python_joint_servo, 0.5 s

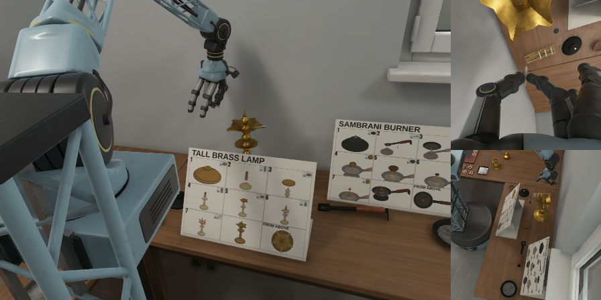R joints -20 60 -38 79 50 55 173, 872 8 328, 6 11 -99, -91 43 -1, 1, tips 0 -13 176, 30 106 170, 0 11 178, -30 106 170. Torso joints 724. Camera -279 -336 805, 83 23 -50, 22 -97 -7
arm.servo_j([-0.357, 1.052, -0.663, 1.380, 0.873, 0.958, 3.011])
arm.gripper.move(0.001)
arm.move_thumb(0.000, -0.013, 0.176)
arm.move_index(0.030, 0.106, 0.170)
arm.move_middle(0.000, 0.011, 0.178)
arm.move_ring(-0.030, 0.106, 0.170)
torso.move(0.724)

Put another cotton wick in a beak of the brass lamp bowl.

arm.servo_j([-0.261, 1.070, -0.686, 1.424, 1.045, 0.943, 2.991])
arm.gripper.move(0.000)
arm.move_thumb(0.000, -0.010, 0.174)
arm.move_middle(0.000, 0.006, 0.176)
arm.move_ring(-0.030, 0.107, 0.170)
torso.move(0.725)
